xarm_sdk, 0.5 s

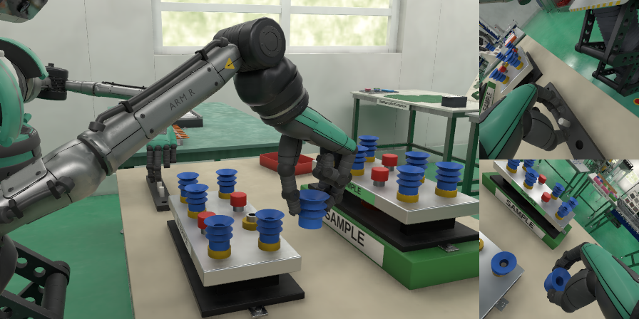R 497 -366 176, -1 1 -100, 99 16 -1, 28, tips 15 23 124, 23 65 126, 8 68 125, -10 43 56, -22 42 51. L 377 253 43, -2 -6 -100, 22 97 -7, 24, tips 15 -27 124, 24 -66 125, 7 -66 125, -10 -40 66, -22 -40 58. Base. Camera 244 -836 373, 31 92 -26, 95 -32 0
right.set_servo_cartesian([497.2, -366.1, 175.8, -179.5, -0.6, 99.0])
right.set_gripper_position(250)
right.move_thumb(14.6, 23.4, 124.3)
right.move_index(22.9, 65.0, 125.8)
right.move_middle(7.7, 68.3, 125.5)
right.move_ring(-10.3, 42.9, 55.9)
right.move_little(-22.2, 42.3, 50.8)
left.set_servo_cartesian([376.6, 252.5, 43.0, -176.1, -0.3, 167.4])
left.set_gripper_position(208)
left.move_thumb(14.7, -27.4, 124.1)
left.move_index(24.0, -65.9, 125.4)
left.move_middle(6.6, -66.0, 125.4)
left.move_ring(-10.3, -40.1, 65.7)
left.move_little(-22.2, -40.3, 58.1)
base.move(0.0, 0.0, 0.0)

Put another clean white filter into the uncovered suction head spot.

right.set_servo_cartesian([497.4, -366.2, 175.8, -179.5, -0.6, 99.0])
right.set_gripper_position(112)
right.move_thumb(19.2, 61.4, 109.4)
right.move_index(20.5, 45.1, 118.6)
right.move_middle(5.7, 48.3, 116.5)
right.move_ring(-10.7, 42.4, 55.7)
right.move_little(-21.8, 42.3, 50.7)
left.set_servo_cartesian([376.4, 253.8, 42.1, -176.2, -0.3, 167.5])
left.set_gripper_position(60)
left.move_thumb(14.8, -33.8, 124.1)
left.move_index(24.1, -56.1, 125.5)
left.move_middle(6.6, -55.1, 125.5)
left.move_little(-21.2, -39.4, 60.0)
